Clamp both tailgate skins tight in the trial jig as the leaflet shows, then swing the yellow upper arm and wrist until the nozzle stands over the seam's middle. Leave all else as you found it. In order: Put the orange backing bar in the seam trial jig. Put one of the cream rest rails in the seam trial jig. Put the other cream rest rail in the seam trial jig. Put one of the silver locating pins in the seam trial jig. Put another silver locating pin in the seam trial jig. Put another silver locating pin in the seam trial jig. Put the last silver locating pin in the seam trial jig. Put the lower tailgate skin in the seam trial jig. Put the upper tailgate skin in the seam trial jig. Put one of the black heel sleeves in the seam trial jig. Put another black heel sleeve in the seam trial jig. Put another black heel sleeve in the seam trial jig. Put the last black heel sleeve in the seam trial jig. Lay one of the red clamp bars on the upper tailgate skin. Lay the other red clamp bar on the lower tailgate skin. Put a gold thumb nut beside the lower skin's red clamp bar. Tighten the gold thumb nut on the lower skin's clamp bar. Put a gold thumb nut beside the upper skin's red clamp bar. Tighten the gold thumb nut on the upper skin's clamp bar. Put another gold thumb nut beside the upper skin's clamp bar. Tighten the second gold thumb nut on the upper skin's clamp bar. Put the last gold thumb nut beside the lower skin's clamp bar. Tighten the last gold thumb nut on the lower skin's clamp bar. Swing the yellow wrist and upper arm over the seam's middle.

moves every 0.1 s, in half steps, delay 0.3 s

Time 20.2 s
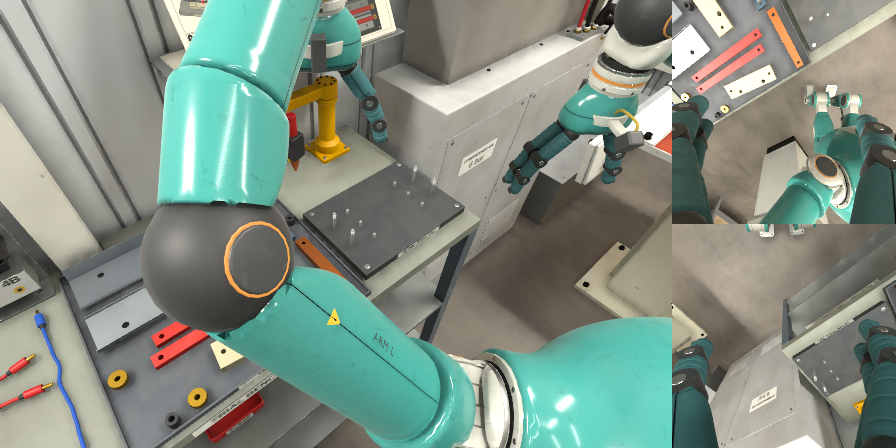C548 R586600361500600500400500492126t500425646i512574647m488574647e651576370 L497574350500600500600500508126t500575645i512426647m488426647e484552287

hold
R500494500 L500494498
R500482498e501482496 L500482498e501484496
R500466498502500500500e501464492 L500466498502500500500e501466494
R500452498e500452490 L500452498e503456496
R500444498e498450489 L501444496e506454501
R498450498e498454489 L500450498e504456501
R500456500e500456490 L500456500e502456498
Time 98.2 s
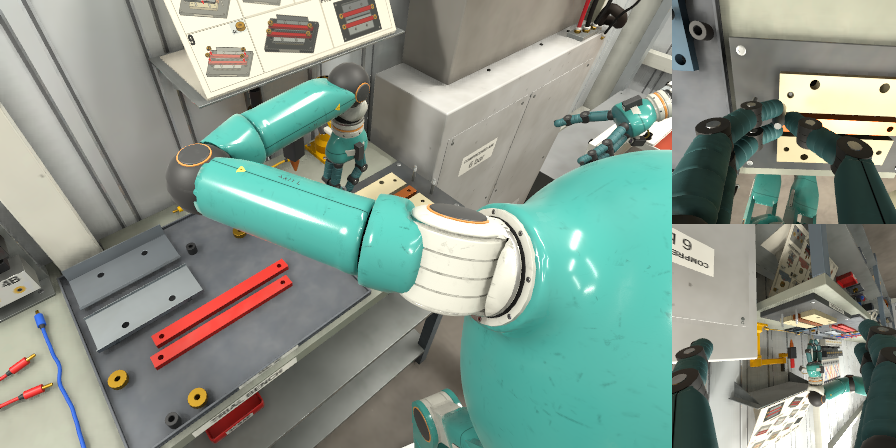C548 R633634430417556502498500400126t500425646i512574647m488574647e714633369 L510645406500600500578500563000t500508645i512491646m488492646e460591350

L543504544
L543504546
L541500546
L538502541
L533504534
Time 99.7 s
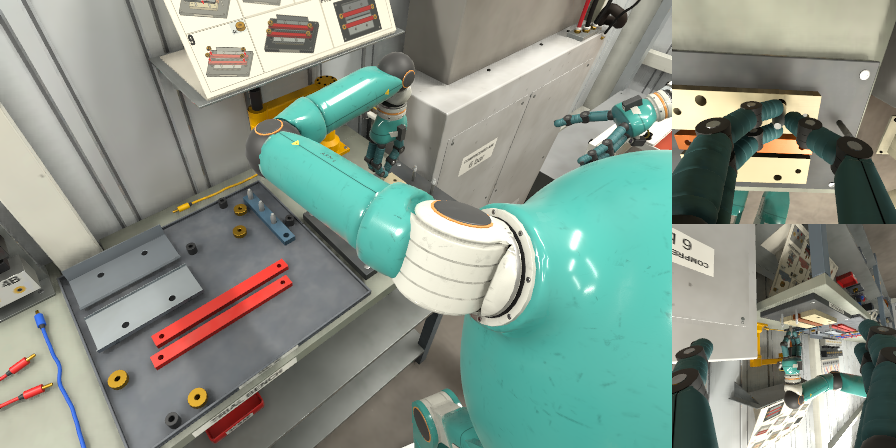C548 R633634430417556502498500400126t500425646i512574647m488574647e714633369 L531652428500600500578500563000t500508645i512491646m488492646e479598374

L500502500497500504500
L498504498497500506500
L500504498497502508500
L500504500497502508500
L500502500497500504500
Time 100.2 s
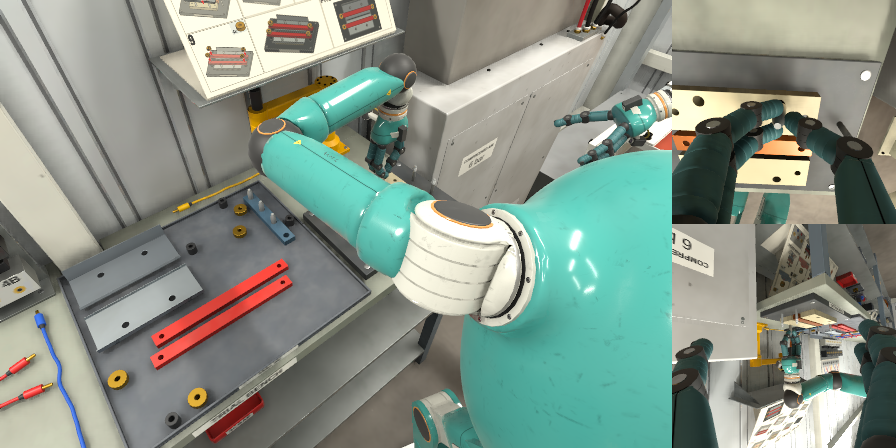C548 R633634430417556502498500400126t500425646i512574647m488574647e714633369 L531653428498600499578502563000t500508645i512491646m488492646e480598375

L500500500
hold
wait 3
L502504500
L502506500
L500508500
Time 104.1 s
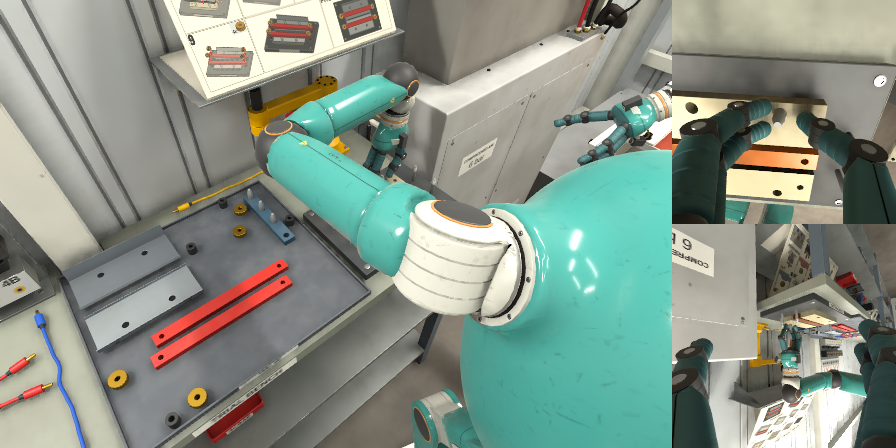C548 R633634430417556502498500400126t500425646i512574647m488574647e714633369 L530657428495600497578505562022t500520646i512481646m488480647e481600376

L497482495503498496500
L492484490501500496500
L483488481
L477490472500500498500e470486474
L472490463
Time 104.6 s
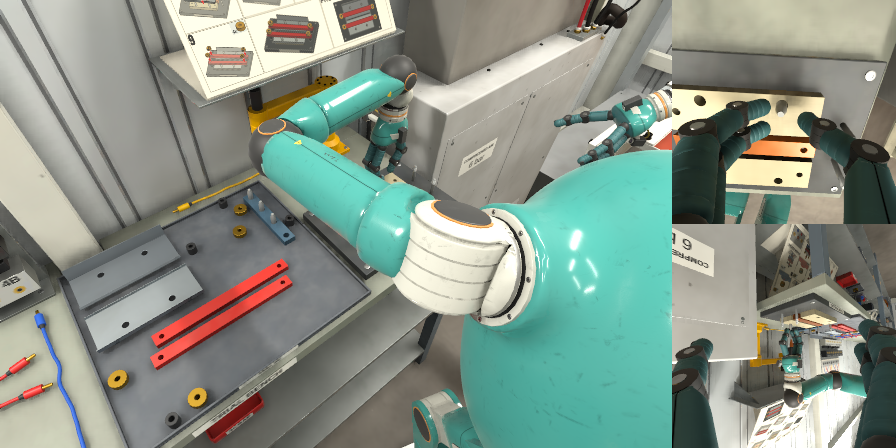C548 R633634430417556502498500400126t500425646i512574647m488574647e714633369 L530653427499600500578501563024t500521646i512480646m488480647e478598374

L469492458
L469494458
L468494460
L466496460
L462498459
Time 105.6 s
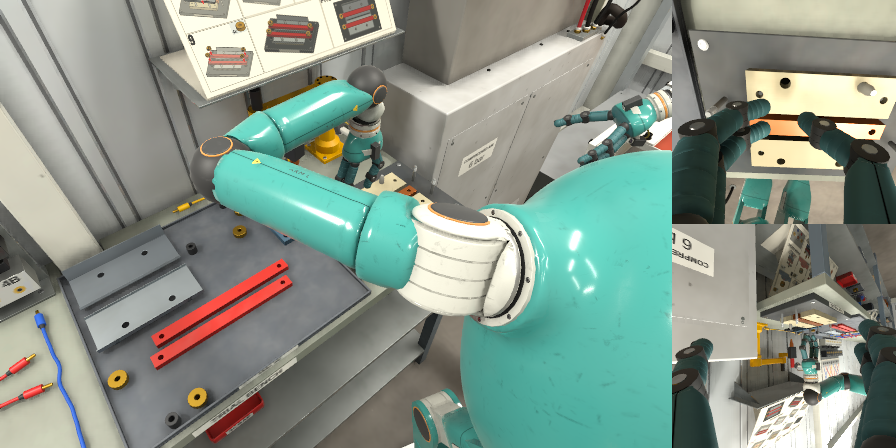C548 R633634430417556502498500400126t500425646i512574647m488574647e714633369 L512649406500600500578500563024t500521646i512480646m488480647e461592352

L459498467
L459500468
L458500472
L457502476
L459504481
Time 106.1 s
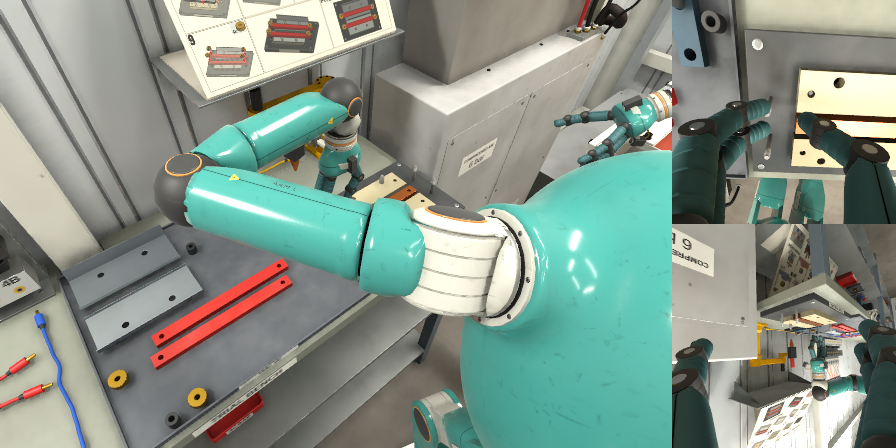C548 R633634430417556502498500400126t500425646i512574647m488574647e714633369 L502649397500600500578500563024t500521646i512480646m488480647e455588337

L458506483
L458506485
L458504487
L460504487
L464506488
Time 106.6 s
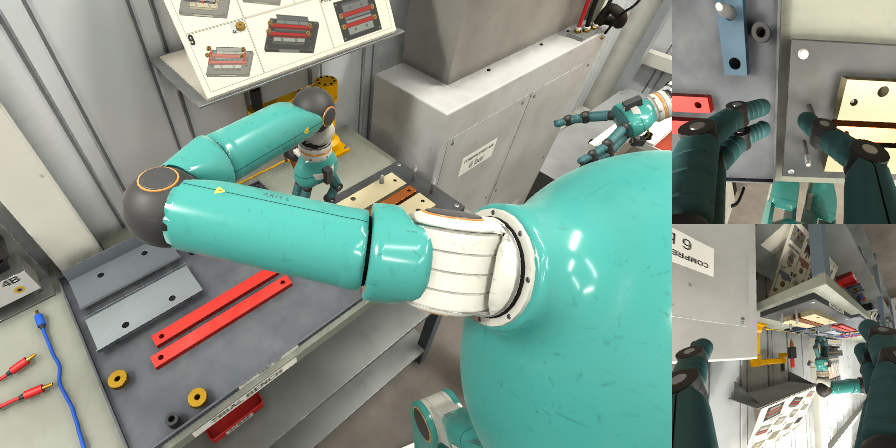C548 R633634430417556502498500400126t500425646i512574647m488574647e714633369 L491650391500600500578500563024t500521646i512480646m488480647e453583326

L469508489
L475512494
L480518497
L484522501
L487524504
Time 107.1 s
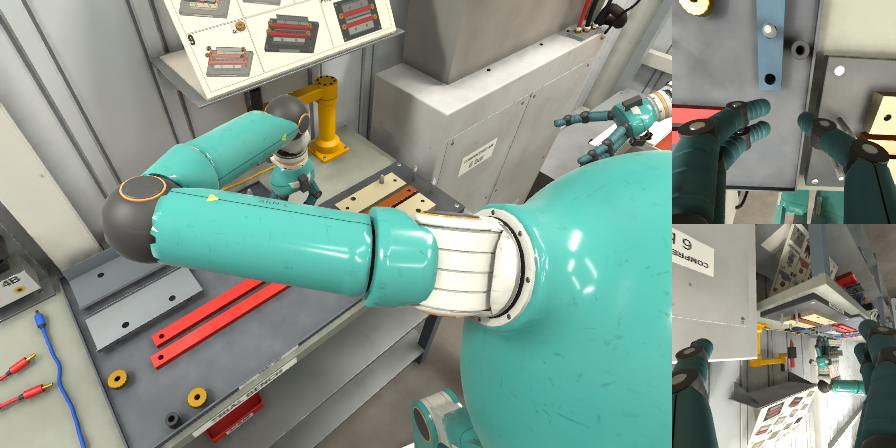C548 R633634430417556502498500400126t500425646i512574647m488574647e714633369 L481652387500600500578500563024t500521646i512480646m488480647e452580320

L489522504
L489518504
L493512503
L496508501
hold
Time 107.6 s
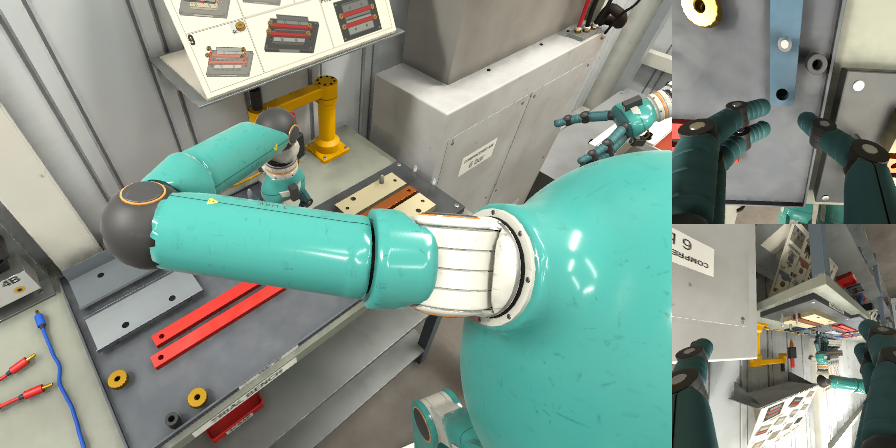C548 R633634430417556502498500400126t500425646i512574647m488574647e714633369 L477658388500600500578500563024t500521646i512480646m488480647e452583320

hold
hold
hold
Le499512496
Le497528493
Le497536491
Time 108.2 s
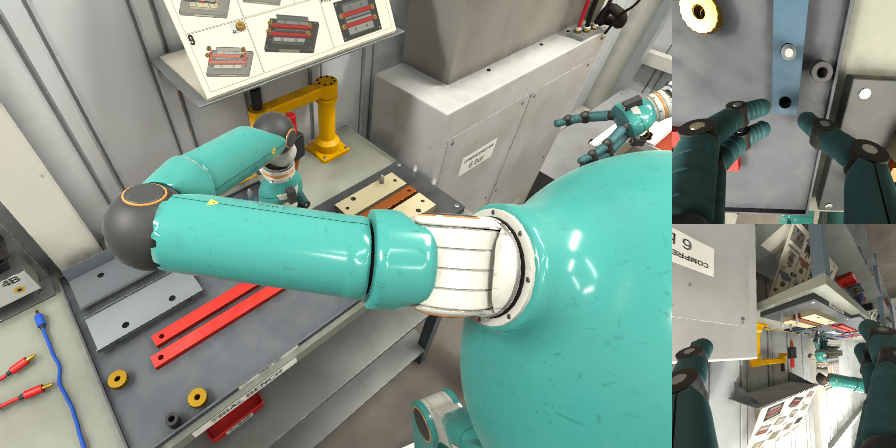C548 R633634430417556502498500400126t500425646i512574647m488574647e714633369 L476659388500600500578500563024t500521646i512480646m488480647e452583320

Le499540494
Le501540494
Le501550496
Le503552496
Le505556497
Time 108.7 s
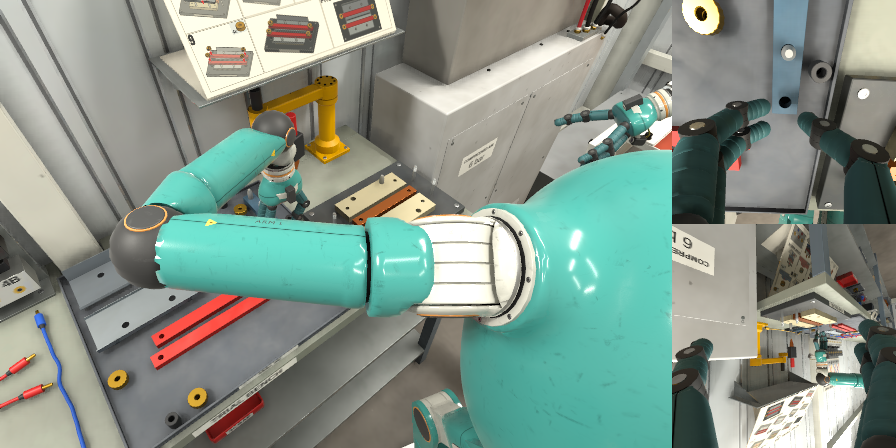C548 R633634430417556502498500400126t500425646i512574647m488574647e714633369 L476659388500600500578500563024t500521646i512480646m488480647e452592318

Le508560499
Le512566502
Le515568505
Le517560505
hold
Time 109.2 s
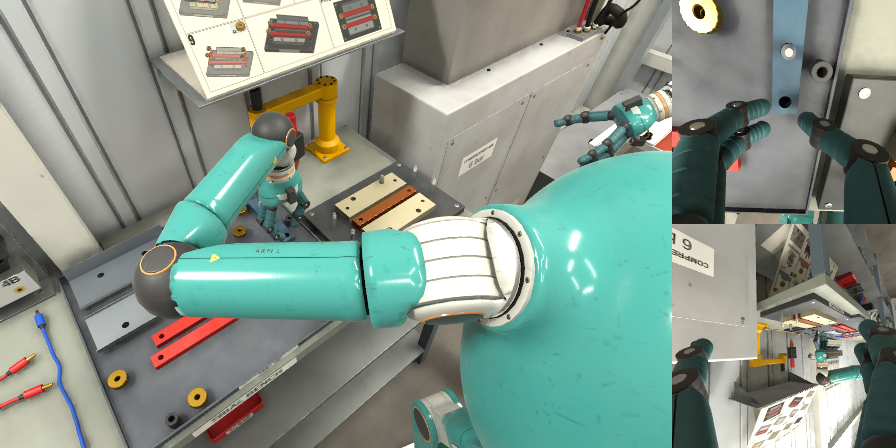C548 R633634430417556502498500400126t500425646i512574647m488574647e714633369 L476659388500600500578500563024t500521646i512480646m488480647e453608318

hold
hold
hold
L499500504
L497502508e497492504
L492502513e497486508
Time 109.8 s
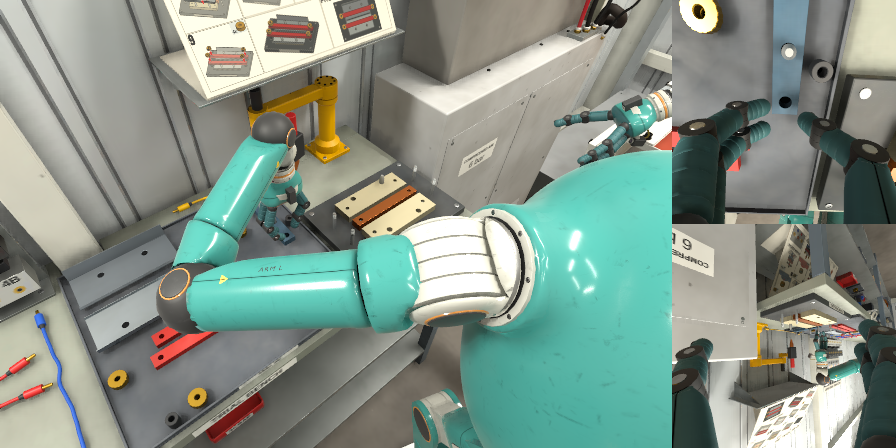C548 R633634430417556502498500400126t500425646i512574647m488574647e714633369 L476659388500600500578500563024t500521646i512480646m488480647e456616318

L489500518e496484511
L486500524e495480515
L483502528e495478517
L481500527e499486518
L483502528
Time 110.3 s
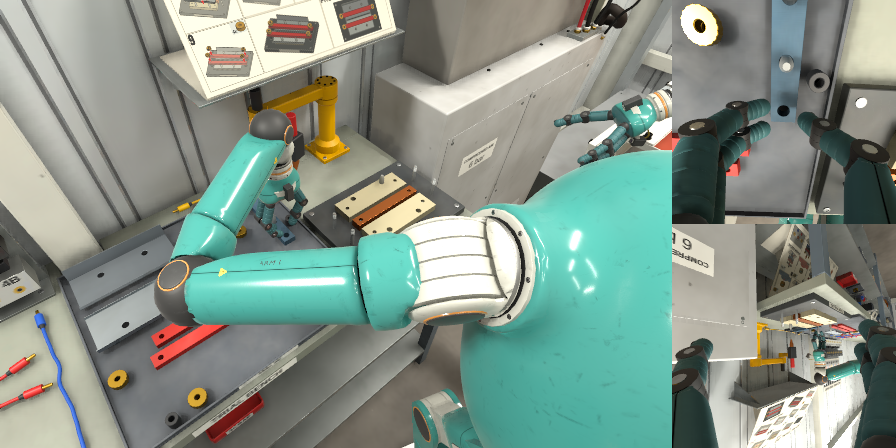C548 R633634430417556502498500400126t500425646i512574647m488574647e714633369 L474659391500600500578500563024t500521646i512480646m488480647e455612321

L484502524
L485504518
L488500512
L492500509
hold
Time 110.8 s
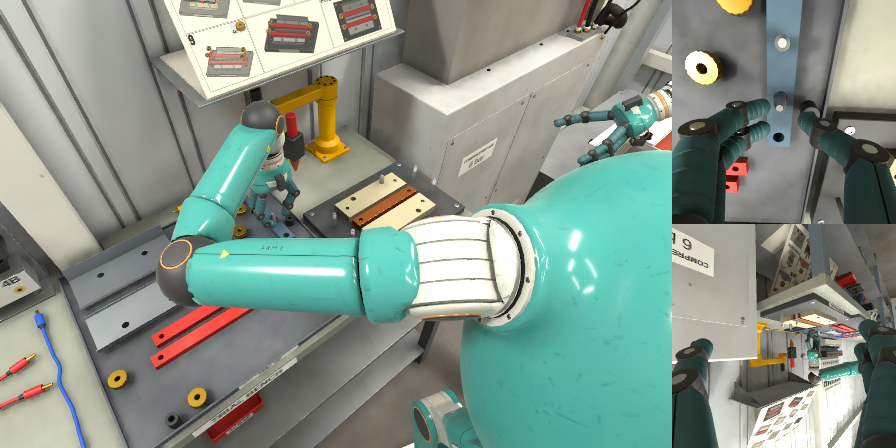C548 R633634430417556502498500400126t500425646i512574647m488574647e714633369 L469660399500600499578500563024t500521646i512480646m488480647e455611326

hold
L500500500
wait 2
L502504500
L504506503
L504508503
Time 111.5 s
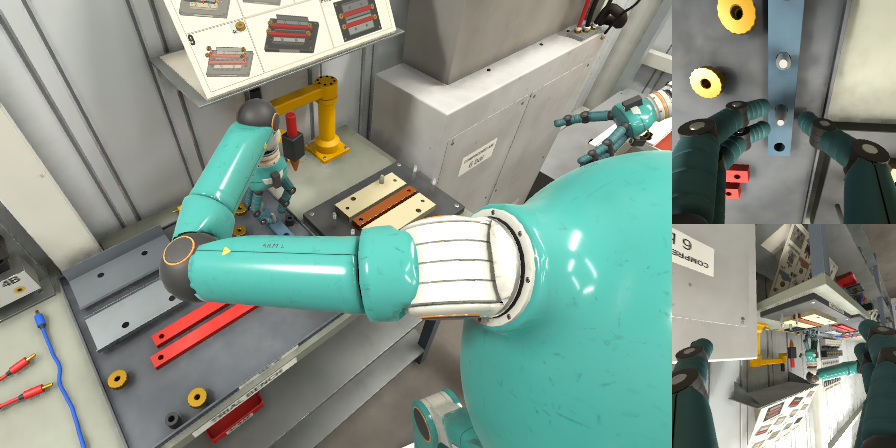C548 R633634430417556502498500400126t500425646i512574647m488574647e714633369 L468660400500600500578500563024t500521646i512480646m488480647e455611327

L502508500
L502508498
L502506500
hold
hold
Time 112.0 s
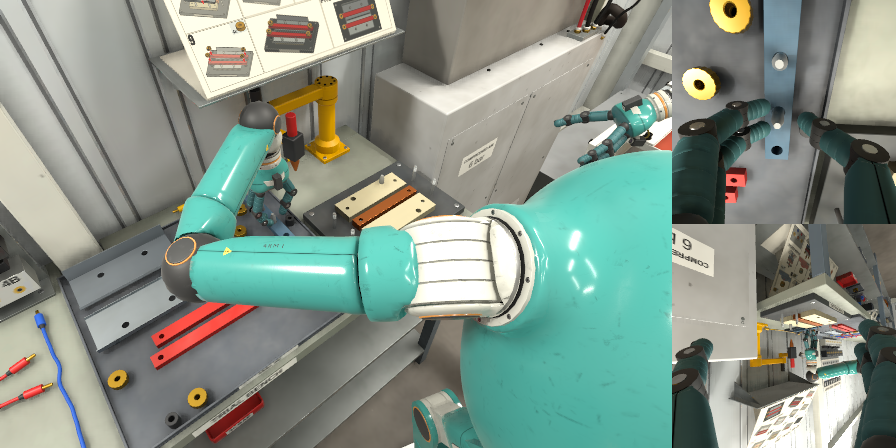C548 R633634430417556502498500400126t500425646i512574647m488574647e714633369 L468662400500600500578500563024t500521646i512480646m488480647e456612327

L500500500
hold
Lt500495500i500504500m500505500
Lt500494500i500505500m500506500
hold
Lt500494500i500505500m500506500
Lt500494500i500505500m500506500
Li500505500m500506500
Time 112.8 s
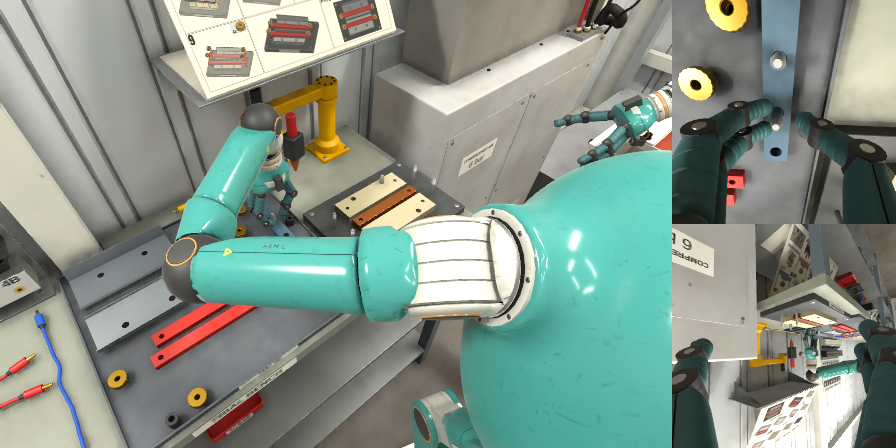C548 R633634430417556502498500400126t500425646i512574647m488574647e714633369 L469662400500600500578500563016t500517646i512483646m488484647e456612328

Lt500494500i500505500m500506500
Lt500494500i500505500m500506499
Lt500499499i500501500m500502499
Lt500496497i500503498m500503498
Lt500493496i500506497m500504498
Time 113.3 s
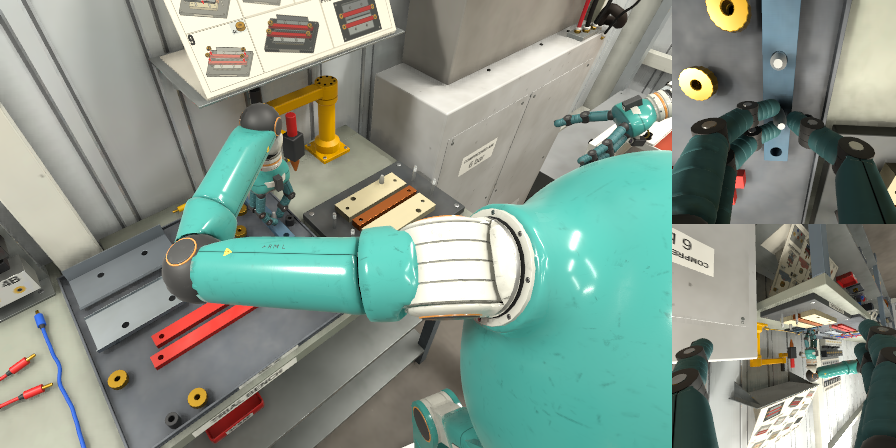C548 R633634430417556502498500400126t500425646i512574647m488574647e714633369 L468662400500600500578500563003t500510646i512489647m488491647e456612328

Lt500492496i500507497m500505498
Li500507497
Lt500496498i500506498m500502499
L498498500
hold
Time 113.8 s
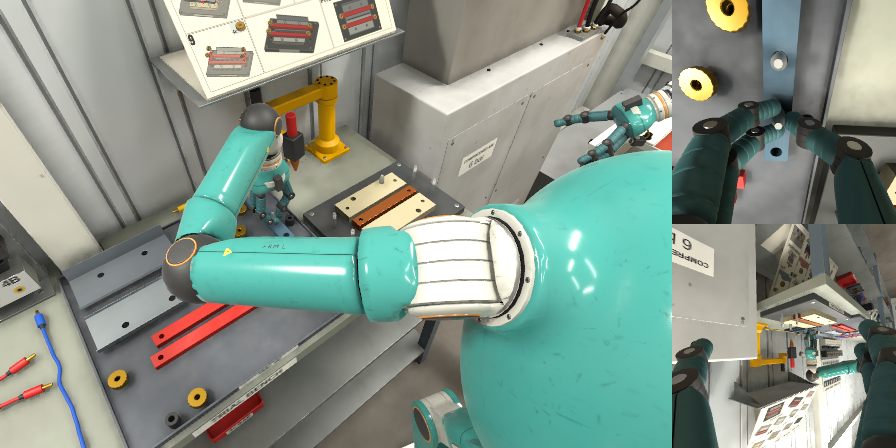C548 R633634430417556502498500400126t500425646i512574647m488574647e714633369 L468662400500600500578500563000t500507645i512489646m488494646e456612328

L498494500i500507497m500499500
L498490500
L500488500i500505498m500502499
L500490498
L500492498
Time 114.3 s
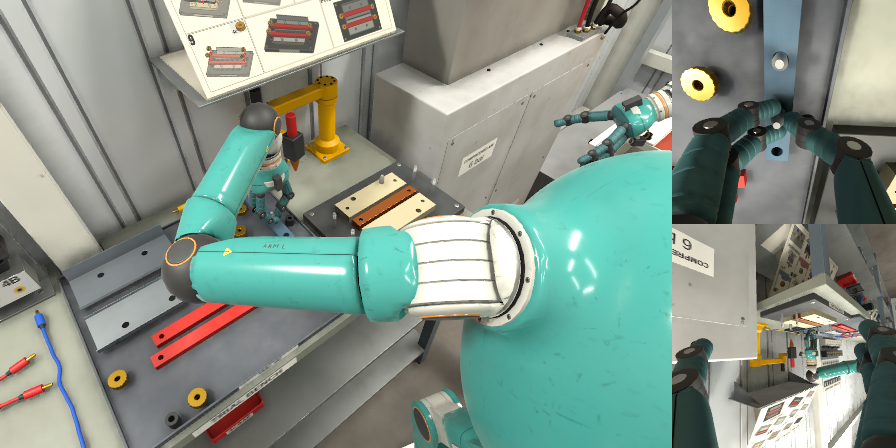C548 R633634430417556502498500400126t500425646i512574647m488574647e714633369 L468661400500600500578500563000t500507644i512489647m488495645e456612327

L502492500
L502490502
L500490502
hold
L500498500
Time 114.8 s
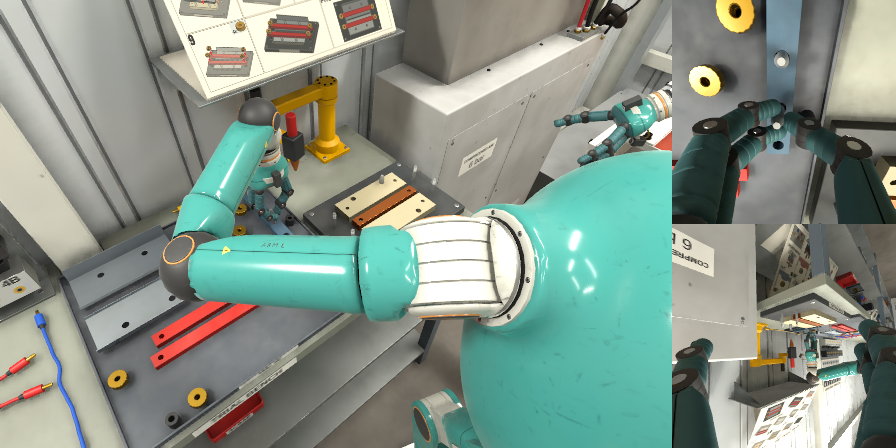C548 R633634430417556502498500400126t500425646i512574647m488574647e714633369 L468659400500600500578500563000t500507644i512489646m488496645e455611328

hold
hold
L503500496
L505500493
L511500486
L516498480
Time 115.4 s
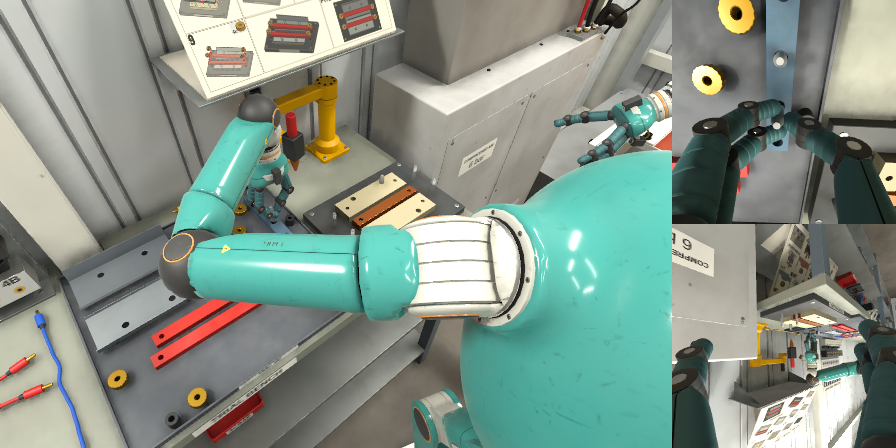C548 R633634430417556502498500400126t500425646i512574647m488574647e714633369 L468658400500600500578500563000t500507644i512489646m488496645e455610328

L519500475
L521500471
L524498470
L525494474500500498500
L524492480
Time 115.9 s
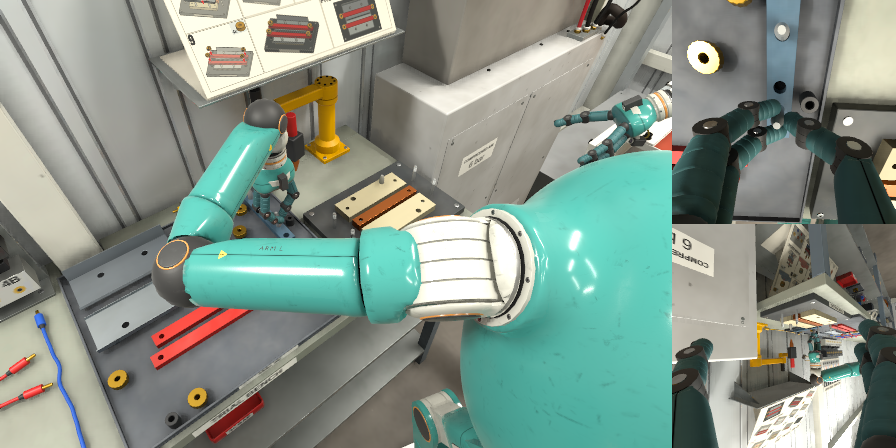C548 R633634430417556502498500400126t500425646i512574647m488574647e714633369 L473658394500600500578500563000t500507644i512489646m488496645e454609323

L523486484
L524480488e496484499
L526476490e495472503
L529472495e498478510
L532470502e501490520
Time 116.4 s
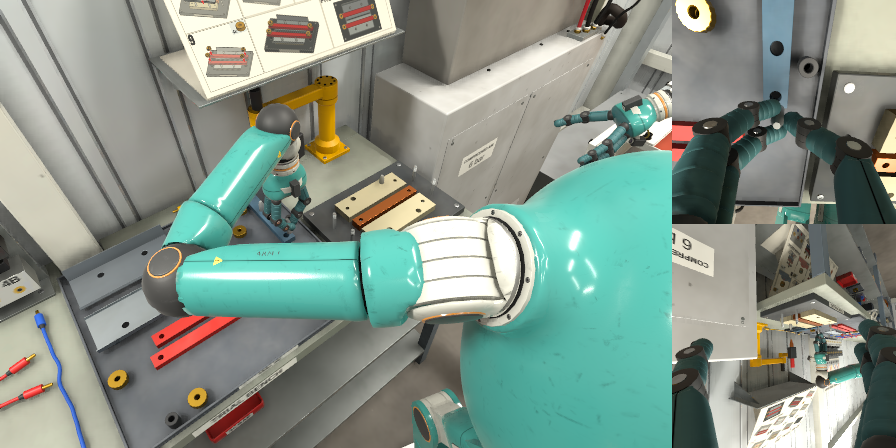C548 R633634430417556502498500400126t500425646i512574647m488574647e714633369 L480655389500600500578500563000t500507644i512489646m488496645e453607320

L539472509e503492531
L542474515e503484539
L545478524e504478545
L546490526e510490550
L547492533e513492555
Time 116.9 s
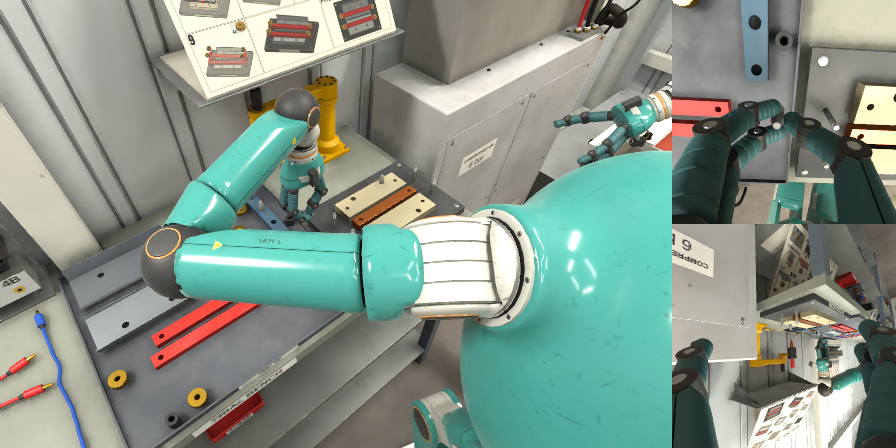C548 R633634430417556502498500400126t500425646i512574647m488574647e714633369 L489647390500600500578500563000t500507644i512489646m488496645e453602326

L548498537e518500558
L546502538e520506558
L542500538e521496554
L537504535e520498548
L532502536
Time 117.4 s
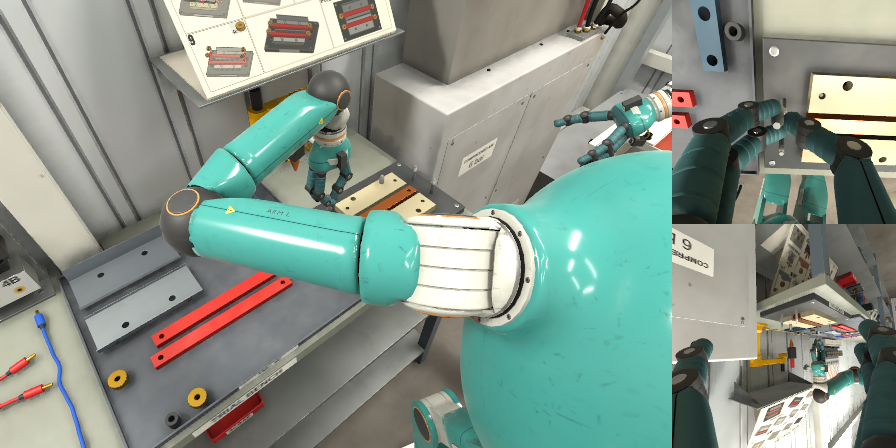C548 R633634430417556502498500400126t500425646i512574647m488574647e714633369 L503646400500600500578500563000t500507644i512489646m488496645e457601341

L527508533
L521508532
L519510530
L516510525
L511512518
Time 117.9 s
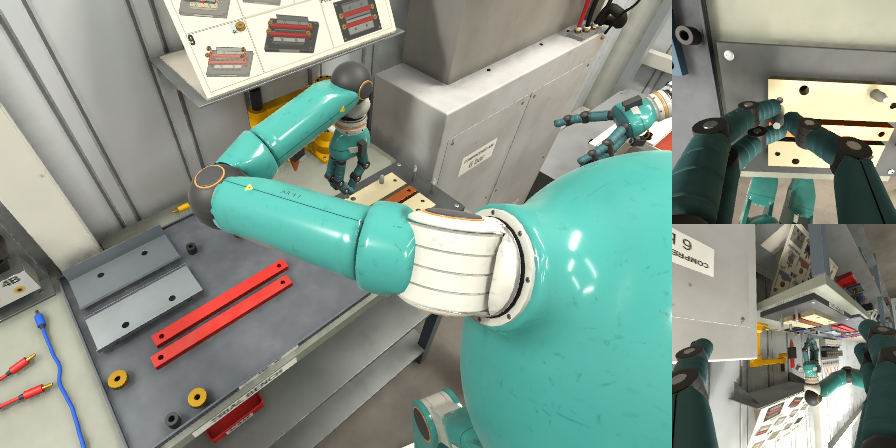C548 R633634430417556502498500400126t500425646i512574647m488574647e714633369 L510647409501600500578500563000t500507644i512489646m488496645e463602353

L508516514502500500500
L505518509
L499518504
L498514500
L500508498
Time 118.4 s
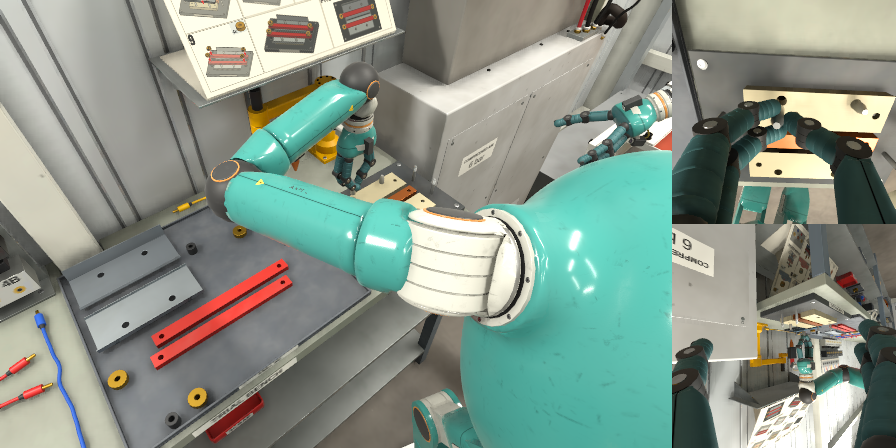C548 R633634430417556502498500400126t500425646i512574647m488574647e714633369 L513651414500600500578499563000t500507644i512489646m488496645e466605357

hold
hold
hold
L500502500502500502500
L502502500503500505500
L502502500503500507500
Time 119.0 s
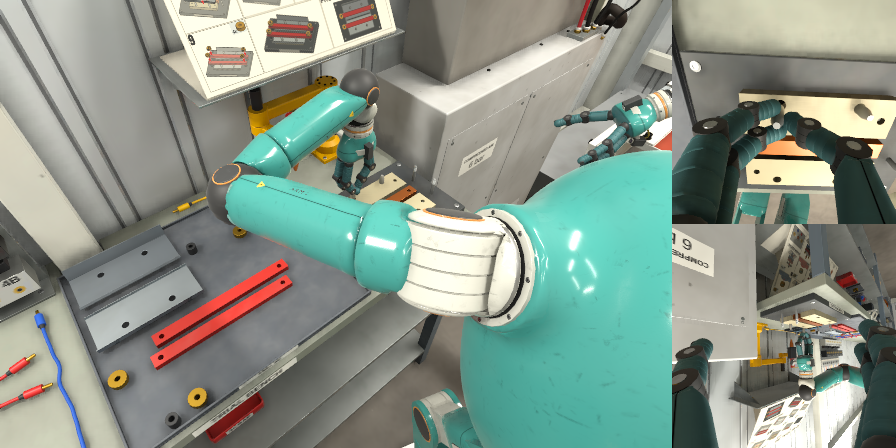C548 R633634430417556502498500400126t500425646i512574647m488574647e714633369 L513653414500600500578499563000t500507644i512489646m488496645e466606357

L502502500503500507500
L502504500505500507500
L502504500505500507500
L502502500
hold
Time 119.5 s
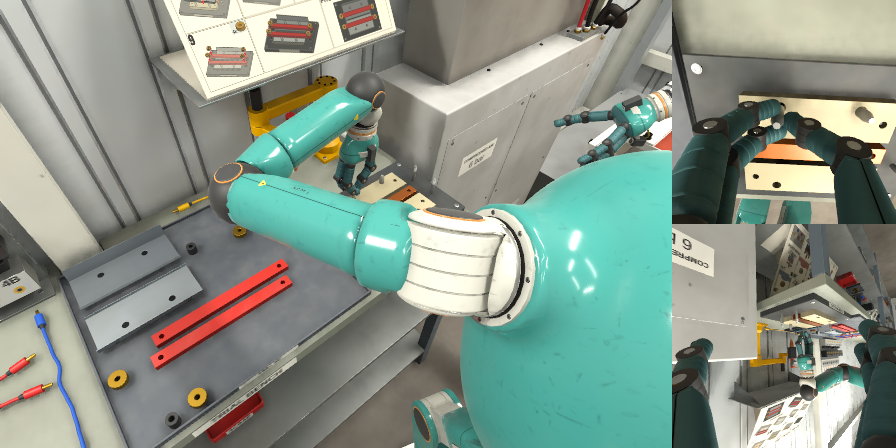C548 R633634430417556502498500400126t500425646i512574647m488574647e714633369 L513654414495600504578502563000t500507644i512489646m488496645e466606357

hold
L502500498
hold
L502504498
L502506500
L500506500
